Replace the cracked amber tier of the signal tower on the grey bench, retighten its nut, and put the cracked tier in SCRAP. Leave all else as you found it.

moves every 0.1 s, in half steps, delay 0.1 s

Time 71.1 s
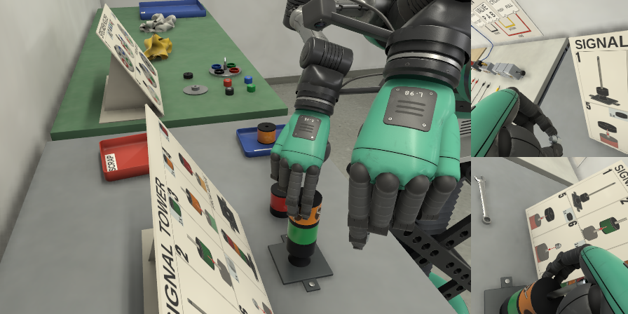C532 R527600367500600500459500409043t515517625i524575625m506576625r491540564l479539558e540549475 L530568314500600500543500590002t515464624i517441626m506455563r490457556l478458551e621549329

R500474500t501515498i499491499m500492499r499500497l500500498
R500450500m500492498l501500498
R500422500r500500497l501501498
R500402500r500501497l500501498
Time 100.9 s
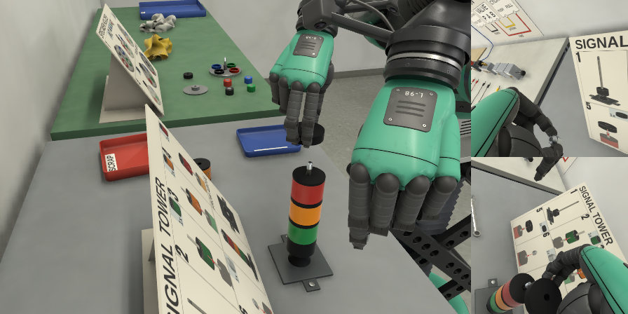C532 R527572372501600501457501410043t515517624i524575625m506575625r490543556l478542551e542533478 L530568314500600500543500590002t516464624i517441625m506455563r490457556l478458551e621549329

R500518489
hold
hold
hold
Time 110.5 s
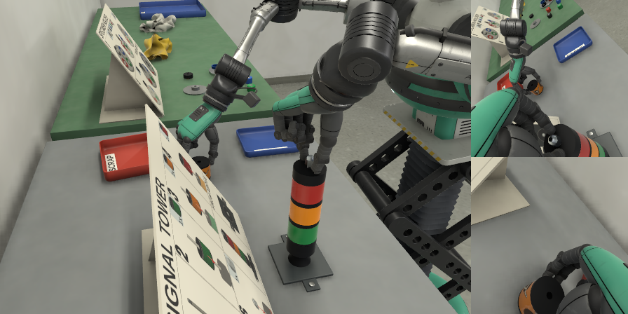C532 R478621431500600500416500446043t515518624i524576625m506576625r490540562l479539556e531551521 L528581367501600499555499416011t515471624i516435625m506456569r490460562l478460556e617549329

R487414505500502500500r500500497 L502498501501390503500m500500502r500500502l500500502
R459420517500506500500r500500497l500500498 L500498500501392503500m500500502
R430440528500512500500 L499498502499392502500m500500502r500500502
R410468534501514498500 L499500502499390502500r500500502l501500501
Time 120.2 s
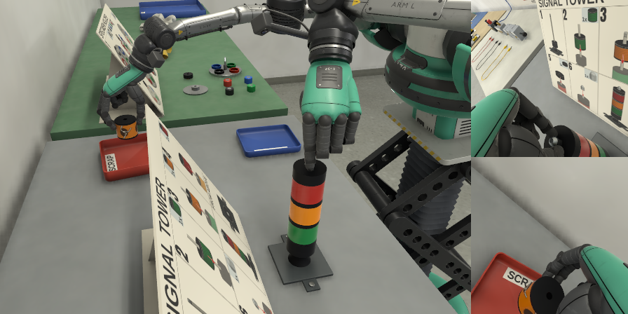C532 R434607452500600500403500474043t515517624i524576625m506575625r490543556l478542551e531555501 L528581367500600500517500599003t515467625i516442626m507456574r490460566l478461559e597530337

L502498501499580502500m500500497r500500497
L501498503500600500500t501488496m500500497r500500497l501499497
L500498500500610500500i502513496m500500497
Rt501515497m500493499 L502498501500614500500m500500497r500500497
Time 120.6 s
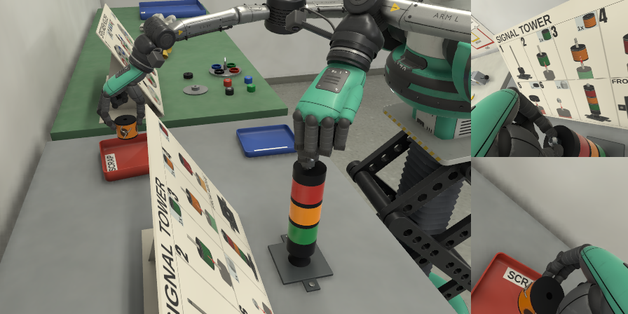C532 R434606452500600501403500474043t515517624i524576625m506575625r490543556l478542551e531555501 L528581367501600500567499575001t515465624i516443626m507456571r490460562l479461556e610539331

L502498501500616500500m500500497r500499497l500500498
L502498501501614503500
L502500501502610501500t500489497m500500497r500499497l500500498
L501498498502610501500
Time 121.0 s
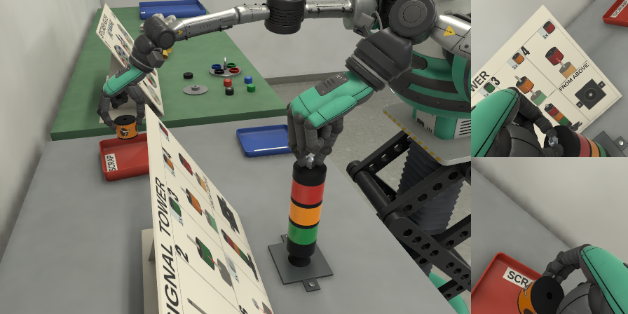C532 R434606452500600500403500474043t515518624i524576625m506576626r490543556l478542551e531555501 L528581367501600499600499498001t516465624i516442626m507456567r490459559l479460553e624554328

L500498500502610501500m500500497r500499498l500499499
L502498501503612499500
L503500499501614498500e435448508
L501500498501616498500m500499499r499498499l500499499
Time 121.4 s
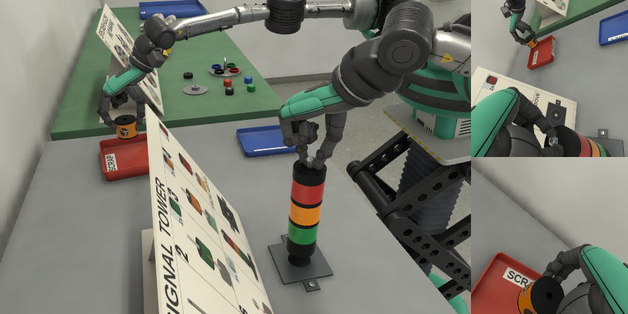C532 R434606452500600501403500474043t515518624i524576625m506575626r490543556l478542551e531555501 L528581367500600499557499418001t515465624i516442626m507456564r490458556l478459552e616548329

L500498500501616498500
L500498500501616498500e403454531
L500500500501616498500
L500500500499616497500e409472542
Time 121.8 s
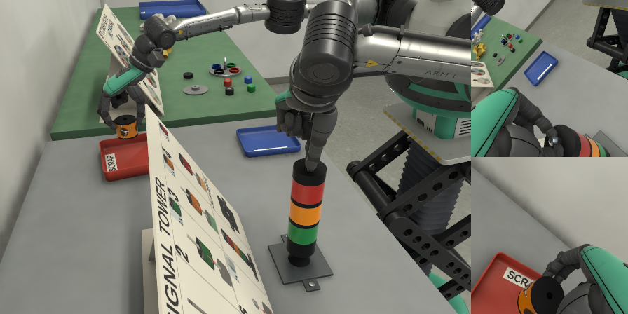C532 R434607452500600500403500474043t515518624i524576625m506576626r490543556l478542551e531555501 L528581367499600500474499403002t515465624i516442626m507455563r490457556l478458551e597539334

L500498500499614497500
L500498500499606497500e435474543
L502500501497592497500e456444548
L502498501496558498500e476446538
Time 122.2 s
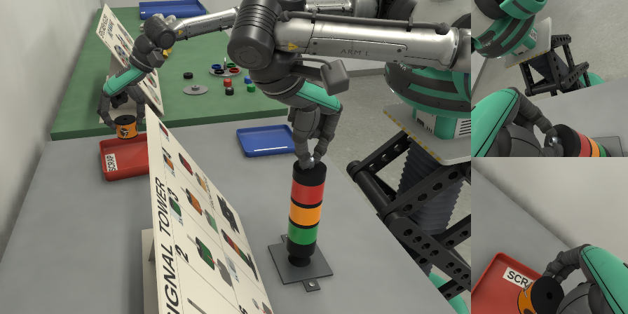C532 R434606452500600500403500474043t515518624i524576625m506576626r490543556l478542551e531555501 L528581367499600501416500446002t515465624i516442626m507455563r490457556l478458551e585535341

L500498500498522499500
hold
hold
Lt499491497i502512496
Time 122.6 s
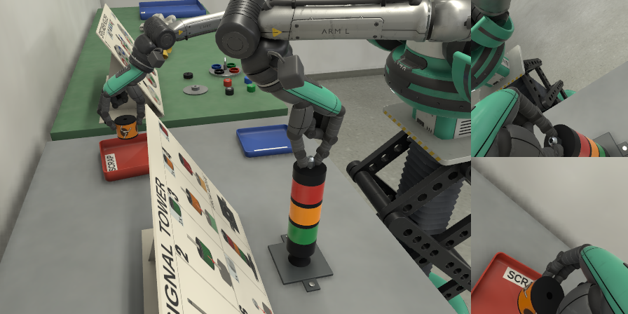C532 R434606452500600500403500474043t515518624i524576625m506576626r490543556l478542551e531555501 L528581367499600500405500469002t515465625i516442626m507455563r490457556l478458551e583529345

L500498500498494499500t500496499i501505499
L500498500500472500500t501500500i500499500
L500498500500444500500t501501500i500499500
L500498500500418500500t501502500i500498500
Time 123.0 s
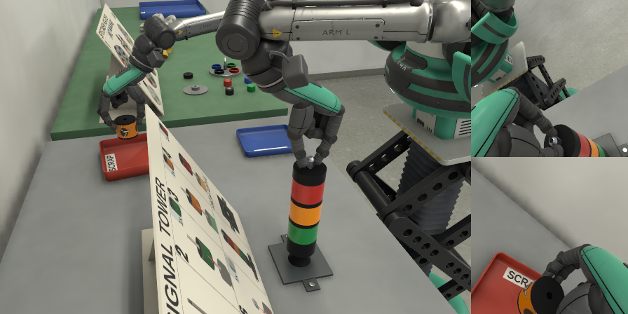C532 R434606452500600500403500474043t515518624i524576625m506575626r490543556l478542551e531555501 L528581367500600500408500461003t515466625i516441627m507455563r490457556l478458551e583529345

L502498501502400501500t500502500e556536455
L502498501502392501500t500504500i499496499m500500501e570552448
L501500498502390501500t500507500i499494499m500499503r500501502l500501501
L501498498502390501500t500504500i499495499m500500505r500502506l501502505
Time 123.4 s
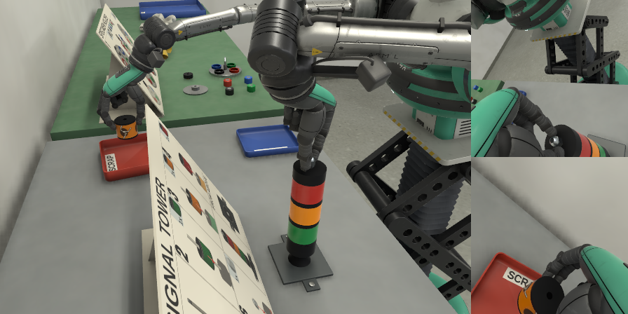C532 R434606452500600500403500474043t515518624i524576625m506576626r490543556l478542551e531555501 L528581367500600499456499410007t515469625i516439626m507455563r490457556l478458551e594536336

L502498501502392501500t500501500i500498500m500503506r500502504l500502504
L502498501501392503500m499502506r500502507l501502504
L502498501499390502500i500501500m499500504l501502503
L502498501499390502500m499499504r500501505l501501503
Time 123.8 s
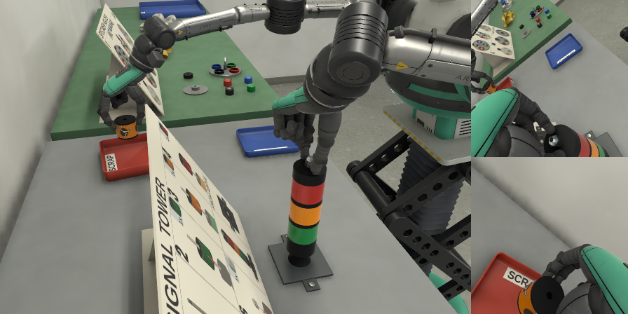C532 R434606452500600500403500474043t515518624i524576625m506576626r490543556l478542551e531555501 L528581367501600500536499407012t515472625i515434626m507457570r490459561l478461555e613546329

L500498500501390503500r500500502
L500498500501390503500m500500502r500500502
L502498501499392502500m500500501r500500501l500499501
L499498502499392502500
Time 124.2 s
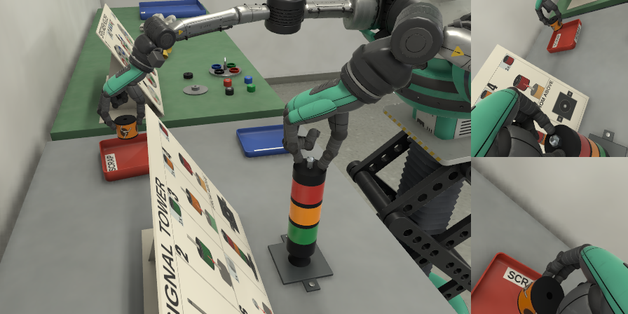C532 R434606452500600500403500474043t515518624i524576625m506576626r490543556l478542551e531555501 L528581367501600501593499464012t515472625i515435626m506456573r490460565l479462558e625555328

L499500502499390502500l500499501
L500500500498390499500e445440506
L500500500498390499500
L500498500498390499500e413410527
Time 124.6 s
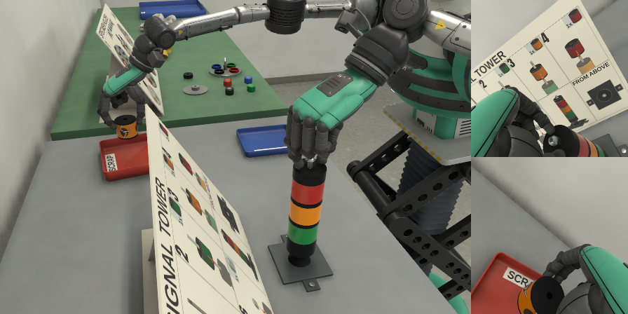C532 R434606452500600501403500474043t515518624i524576625m506576626r490543556l478542551e531555501 L528581367500600502590499543012t515472625i515435626m506457574r490460566l478461559e619549329

L500502500498392499500
L501498498496402498500e417428544
L502498501497418497500
L502496501496452498500
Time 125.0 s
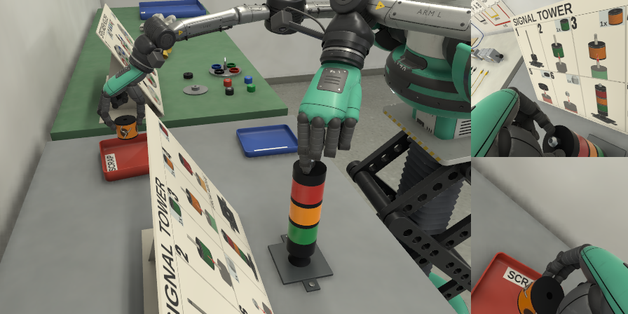C532 R434607452500600500403500474043t515518624i524576625m506576626r490543556l478542551e531555501 L528582367499600501532499595012t515472625i515435626m506457574r490460566l478461559e602533335

L502498501498484499500
hold
hold
Lt500496500i500504500
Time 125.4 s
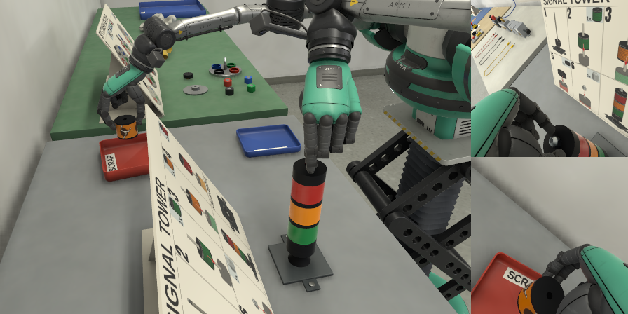C532 R434606452500600500403500474043t515518624i524576625m506576626r490543556l478542551e531555501 L528581367499600500511500599012t515472625i515435626m506457574r490460566l478461559e596529338

Lt500494500i501506500
Lt500494500i501506500
L503500499500502500500t500494500i501506500
Lt499494500i500506500
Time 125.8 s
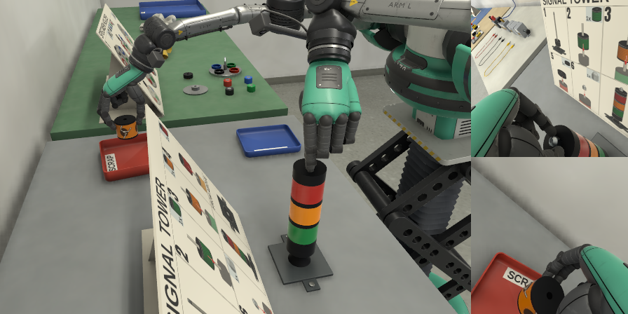C532 R434607452500600500403500474043t515518624i524576625m506576626r490543556l478542551e531555501 L528581367500600500511500599004t515467625i516440626m506456574r490460566l478461559e596529338

L501500498500504500500t500497499i500502499
L500500500500514500500t500493497i500506497m500500499r500500499
L500500500500528500500t501488496i502510496m500500497r500500497l501500497
L501498498500554500500t501487496i502512496e546522477
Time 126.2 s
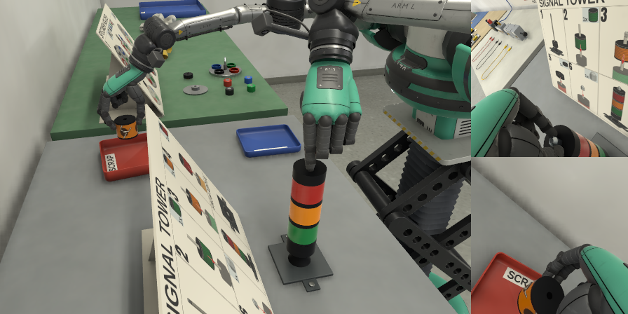C532 R434607452500600500403500474043t515518624i524576625m506575626r490543556l478542551e531555501 L528581367500600500519500598002t515466625i516442625m506456574r490460566l478461559e599531336

L501498498500580500500m500500497r500500497
L502498501500600500500t501487496m500500497r500500497l501500498
L502498501500612500500m500500497l501499498
L500498500499616502500m500500497r500500497l500500498
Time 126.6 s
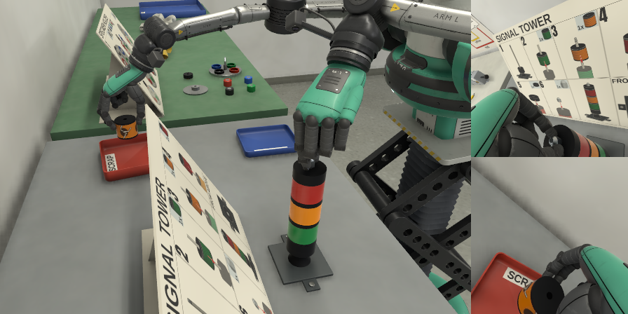C532 R434606452500600500403500474043t515518624i524576625m506576626r490543556l478542551e531555501 L528581367501600500566499575001t516465625i516442626m506456570r490460563l479461556e610539331

L500500500499614502500t500488496m500500497r500500497l500500498
L502498501499612502500
L500498500502612501500m500500497r500499497l500499498
L500500500503610499500
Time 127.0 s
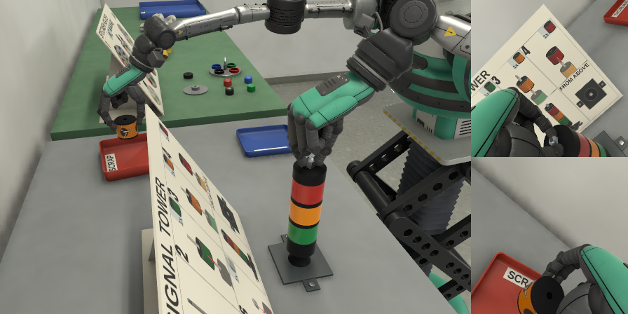C532 R434606452500600500403500474043t515518624i524576625m506576626r490543556l478542551e531555501 L528581367501600499600499498001t516464624i516442626m506456567r490460559l479460554e624554328

L500498500502610501500t500489496m500500497l500499498
L500498500502612501500
L500498500503614499500m500499498r500499499l500499499e438450507
L500498500501616498500
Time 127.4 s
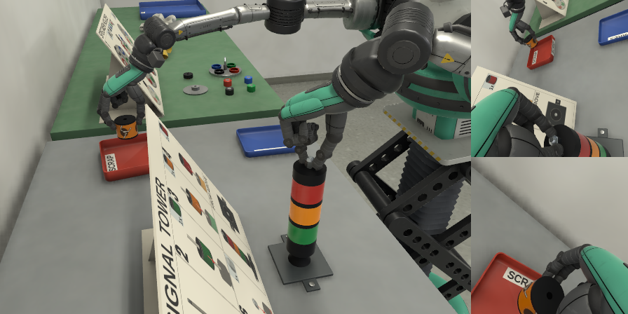C532 R434606452500600501403500474043t515518624i524576625m506576626r490543556l478542551e531555501 L528582367500600499557499418001t516464624i516441626m506456564r490459557l478459551e617549329

L502498501501616498500
L502500501501616498500t500490497r499498499e403452531
L502500501501616498500
L502498501498616499500
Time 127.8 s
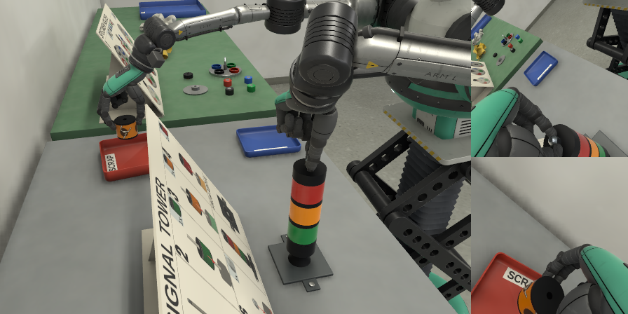C532 R434607452500600500403500474043t515518624i524576625m506576626r490543556l478542551e531555501 L528582367499600500484500401002t515464624i516441626m506455563r490458556l478459551e602541332

L502498501498614499500e419478543
L502500501499604497500e436468544
L501500503499592497500e457448546
L502498501498558499500e477450536
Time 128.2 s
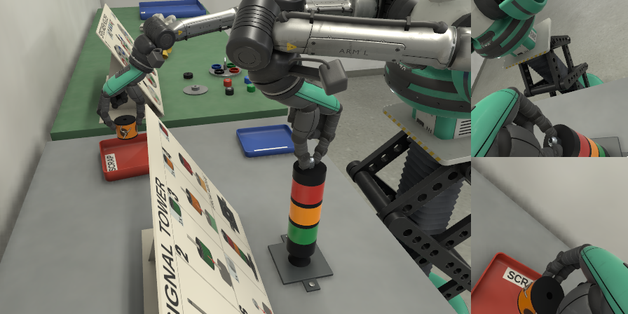C532 R434607452500600501403500474043t515518624i524576625m506576626r490543556l478542551e531555501 L528582367500600500416500446002t515465624i516442626m506455563r490457556l478458551e585535341

L503498499500522500500
hold
hold
L500498500t501490497i502510497
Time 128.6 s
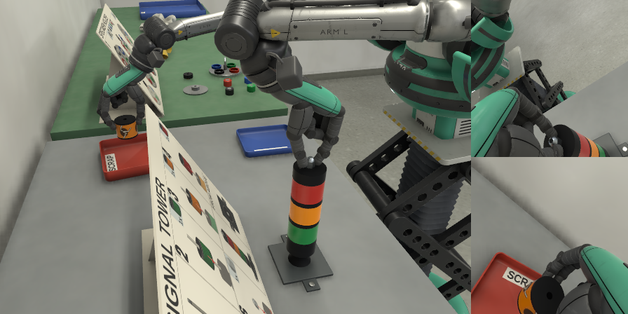C532 R434607452500600500403500474043t515518624i524576625m506576626r490543556l478542551e531555501 L528581367500600500405500470002t515465624i516442626m506455563r490457556l478458551e582529345

L500498500500494500500t501496499i501504499
L502498501500470500500t500501500i499500500
L502498501499444502500i499499500
L500498500499418502500t500502500i499498500
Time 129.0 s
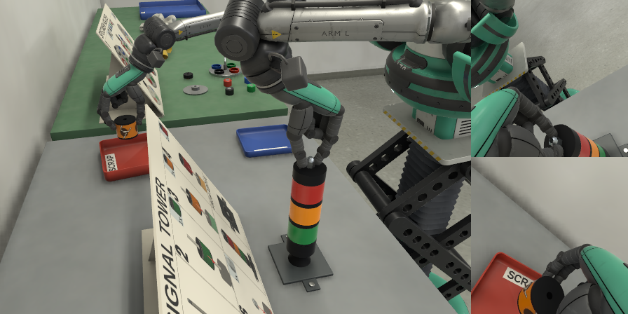C532 R434607452500600500403500474043t515518624i524576625m506576626r490543556l478542551e531555501 L528581367500600500411500455004t514467625i516441626m506455563r490457556l478458551e585530343

L500498500500400500500t501502500i500498500e556540455
L501498498502392501500t501504500i500496499m500500501
L501498498502390501500t501505500i500495499m500499503r500501502l500501501
L502496501502390501500t500503500m500501506r500502506l501502505
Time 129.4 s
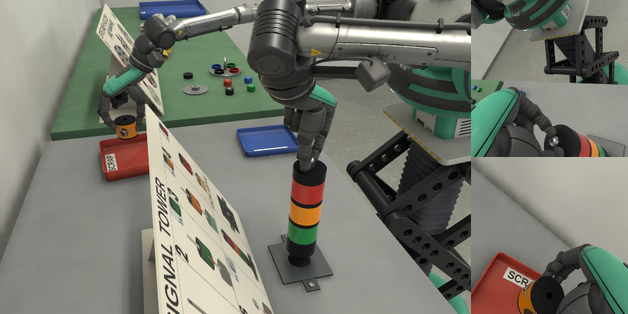C532 R434607452500600501403500474043t515518624i524576625m506576626r490543556l478542551e531555501 L528581367500600499465499406009t515470625i516438625m506455563r490457556l478458551e599538334

L502498501501390503500m500502508r500501505l500501504
L501498498501390503500r501503505l501502504
L501498498501390503500m500499503r501502504l501502503
L500500500501390503500i500501500m500500502l501501503
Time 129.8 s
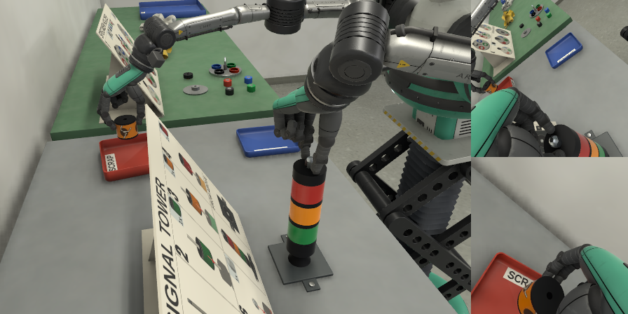C532 R434606452500600500403500474043t515518624i524576625m506576626r490543556l478542551e531555501 L528581367501600499536499407012t515472625i515434625m506457571r490459561l478460555e614546329

L501500503501390503500m500500502r500500502
L501498503499392502500m500500502
L500498500499392502500t500499500m500500502r499499501l500500501
L500498500499390502500l500500501
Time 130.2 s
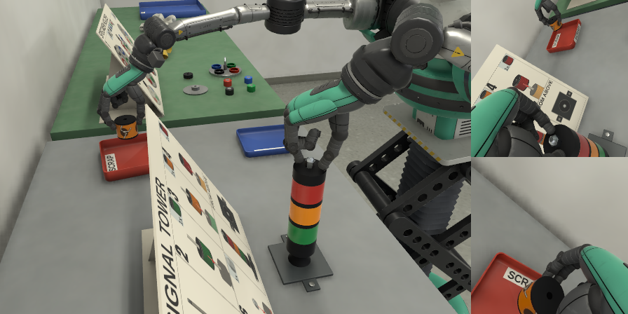C532 R434606452500600500403500474043t515518624i524576625m506576626r490543556l478542551e531555501 L528581367501600500596499473012t515472625i516435625m506456573r490461565l479461558e625555328

Rt501514498m500492498 L500498500499390502500r500499501
L500498500497390501500e444438508
L500500500498390499500
L500498500498390499500
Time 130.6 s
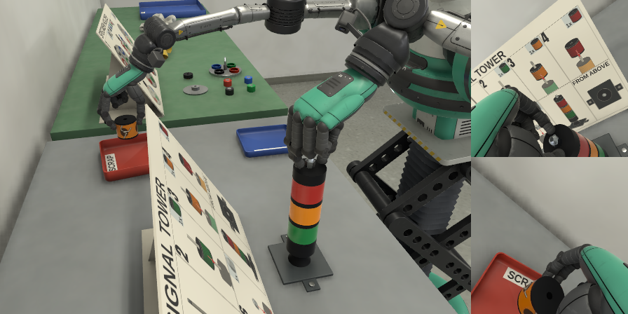C532 R434606452500600501403500474043t515517624i524576625m506575626r490543556l478542551e531555501 L528581367500600501590499543011t515471625i516435625m506457574r490460566l479461559e619549329

L500500500498392499500e407420535
L500500500498402499500e417428542
L500498500496418498500
L500498500496452498500
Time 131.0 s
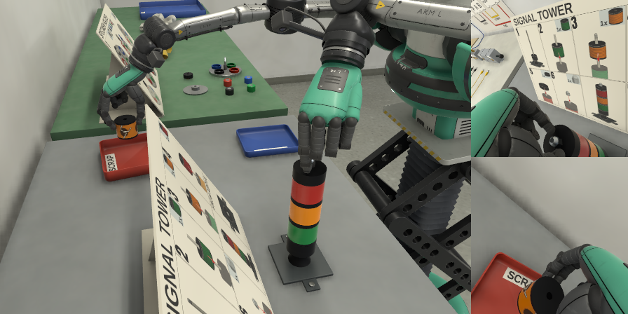C532 R434607452500600500403500474043t515517624i524576625m506575626r490543556l478542551e531555501 L528582367499600501525499597011t515471625i516435625m506457574r490460566l479461559e598531337

L500498500498484499500
hold
hold
L502500501
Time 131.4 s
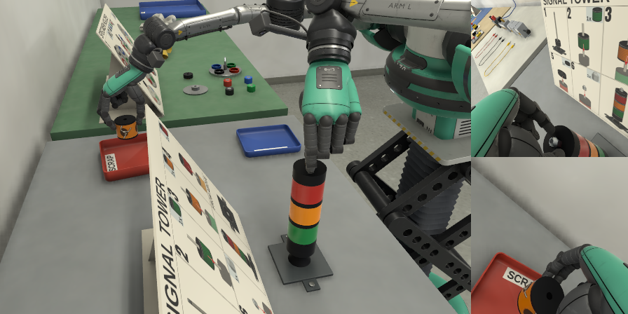C532 R434606452500600501403500474043t515517624i524576625m506575626r490543556l478542551e531555501 L528581367500600500511500599011t515471625i516435625m506457574r490460566l479461559e596530338

hold
hold
L502500501
hold
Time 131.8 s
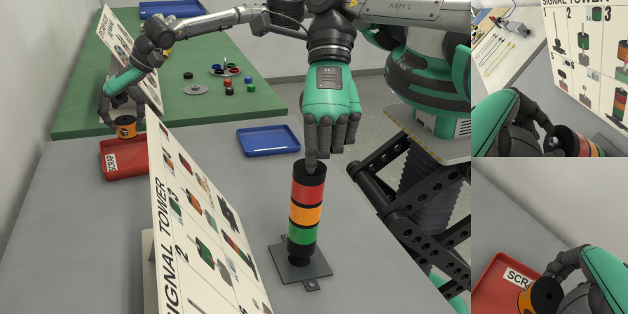C532 R434607452500600500403500474043t515517624i524576625m506575626r490543556l478542551e531555501 L528581367500600500511500599011t515471625i516435625m506457574r490460566l479461559e596530338

hold
hold
Lt500494500i500504501
L500498500
Lt500494500i500505500
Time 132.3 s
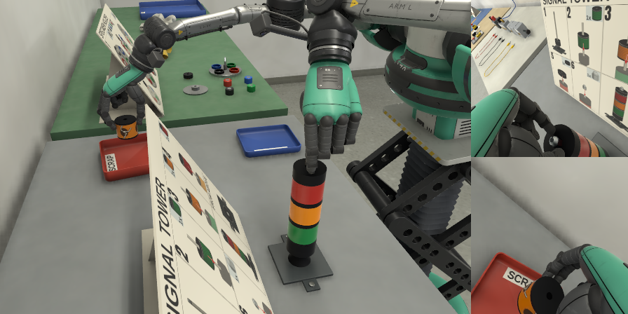C532 R434606452500600501403500474043t515517624i524576625m506575626r490543556l478542551e531555501 L528581367500600500511500599006t515467625i516437626m506456574r490460566l479461559e596530338

Lt500494500i501508500
L500498500500502500500t500499499
L500500500500506500500t500500499
L502500501500514500500t501493498i501506498
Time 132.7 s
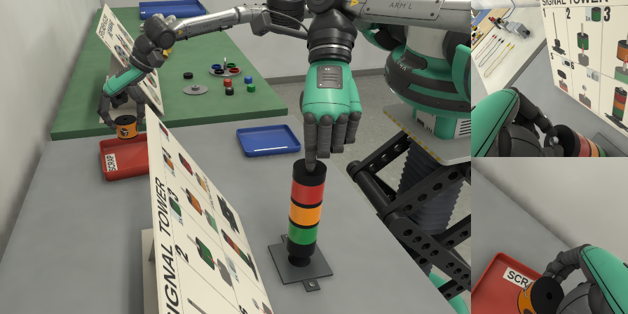C532 R434606452500600500403500474043t515517624i524576625m506575626r490543556l478542551e531555501 L528581367500600500513500599003t515466625i516441627m506456574r490460566l479461559e596530338

L502500501500528500500t501488497i501509496m500500497r500500498l500499498e522506490
L500498500500554500500t501485496i502512495r500500497l501500497
L500498500500580500500m500500497l501499497
L500498500500600500500t501487496i502513495m500500497r500500497l501499497
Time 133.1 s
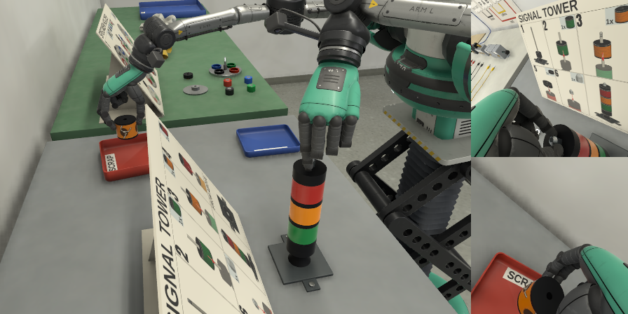C532 R434606452500600500403500474043t515517624i524576625m506575626r490543556l478542551e531555501 L528581367501600500543500590001t515465625i516442626m506456572r490460564l479461557e602532335

L500498500500610500500m500500497r500500497
L500498500500614500500m500500497l500500498
L502498501499616502500m500500497r500500497l500500498
L502498501501614503500
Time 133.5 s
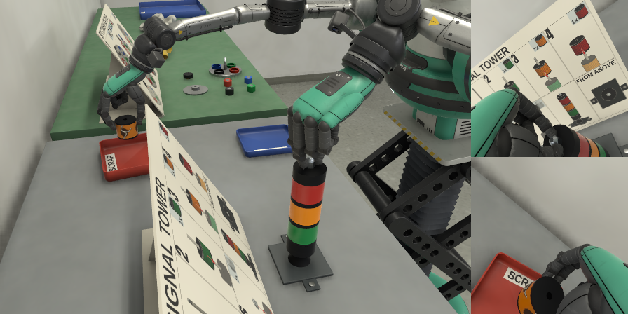C532 R434606452500600501403500474043t515517624i524576625m506575626r490543556l478542551e531555501 L528582367501600500596499530001t515464625i516442626m507456568r491460561l479460554e619549329

L502498501502610501500t501488496m500500497r500499497l500499498
L499498502500610500500
L499498502500610500500m500500497l500499498
L501498503503612499500r499499499
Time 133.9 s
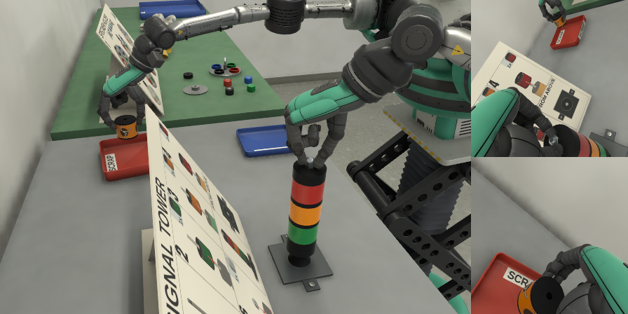C532 R434606452500600501403500474043t515517624i524576625m506575626r490543556l478542551e531555501 L528582367500600499586499449001t515464624i516441626m507456565r491459558l479459552e625555328

L502498501503614499500e435450508
L501498503500616500500m500499498r499499499l500499499
L501498503500616500500
L501498503500616500500e403450531
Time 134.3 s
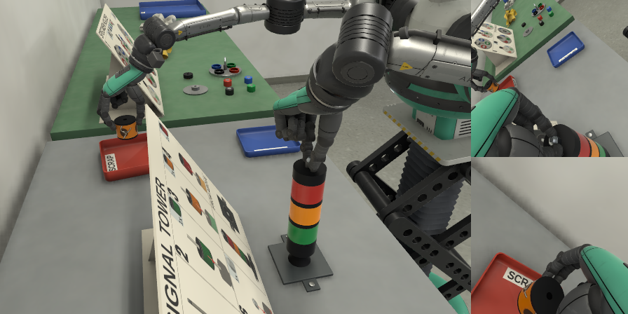C532 R434607452500600501403500474043t515517624i524576625m506575626r490543556l478542551e531555501 L528582367500600499517499401001t515464624i516441626m507455563r490458557l478458551e612546329

L502498501500616500500
L502498501498616499500
L502500501498614499500e417478544
L501500503498604499500e440474541
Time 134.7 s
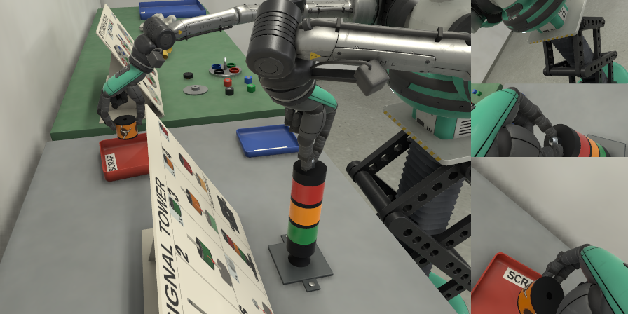C532 R434607452500600501403500474043t515517624i524576625m506575626r490543556l478542551e531555501 L528582367499600501435500424002t515465625i516442626m507455562r490458556l478458551e592538337

L504498502498592499500e460446545
L503498499496560498500e480450535
L503498499
hold
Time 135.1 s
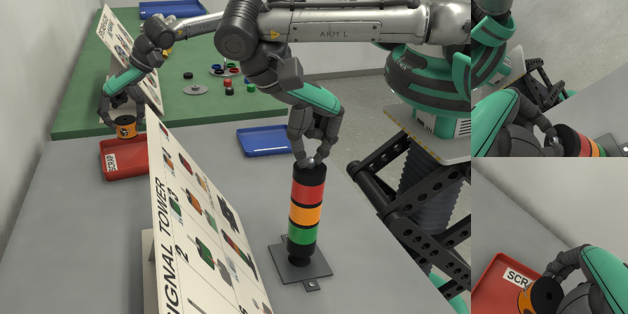C532 R434606452500600500403500474043t515517624i524576625m506575626r490543556l478542551e531555501 L528582367501600500405501469002t516465625i516442625m507455562r490458556l478458551e582529345

L503498499499500502500
hold
Lt500489497i502510497r500499499
Lt500495499i501504499r500499500
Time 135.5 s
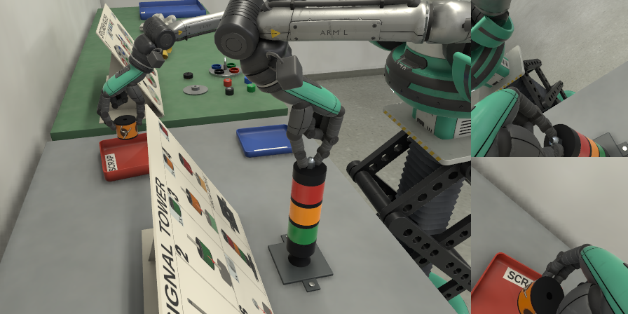C532 R434607452500600501403500474043t515517624i524576625m506575626r490543556l478542551e531555501 L528582367500600500405500470002t516465625i516442625m507455562r490458556l478458551e582529345

L502498501500496500500t500501500i500499500r500501500
L502498501500476500500r500501500
L502498501500450500500t500501500i499498500
L501498498500424500500t500502500i499498500
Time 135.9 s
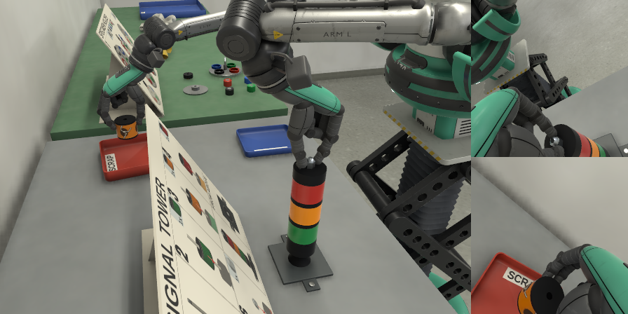C532 R434607452500600500403500474043t515517624i524576625m506575626r490543556l478542551e531555501 L528581367500600500412500452005t515468625i516441626m507455562r490458556l478458550e584530343

L501498498502402501500t500504500i499495500m500500501r500500501l500500501e550536457
L502498501502392501500t500505499i499495499m500500502r500501504l500500503
L503498499502390501500t500503499m500501507l500501503e581546453
L501496498502390501500i500498500m500501505r500501506l500502504
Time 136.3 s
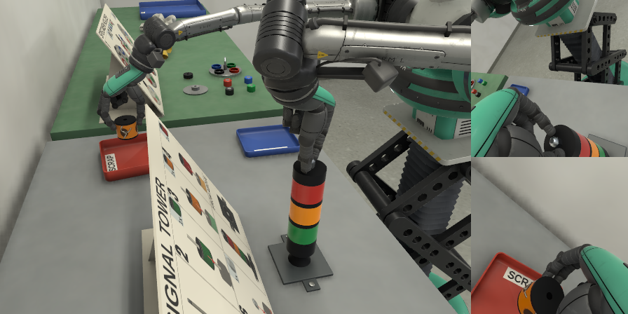C532 R434607452500600501403500474043t515517624i524576625m506575626r490543556l478542551e531555501 L528581367500600499461500408011t515471625i515436625m507455564r490459558l478458552e594536337

L500498500501390503500m499501507
L502498501499390502500m499500505r500501503l501503504
L502498501501390503500m500500505r500500502l501501503
L500498500501390503500m500500502r500500502l501501504
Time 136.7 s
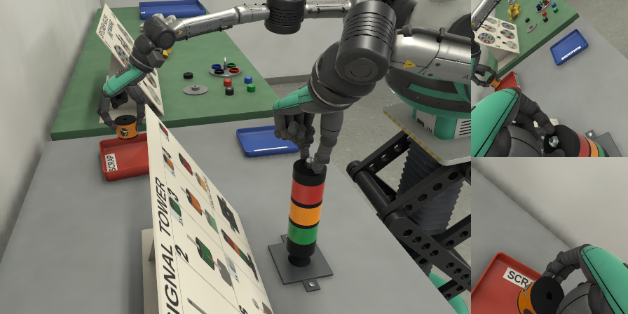C532 R434606452500600500403500474043t515517624i524576625m506575626r490543556l478542551e531555501 L528581367501600499551499414012t515472624i515434626m506456572r490460563l479461557e617549329

L500498500501392503500m500500502r500500502l501500502
L499498502501392503500r500500502l500500502
L501498503499390502500
L502498501499390502500
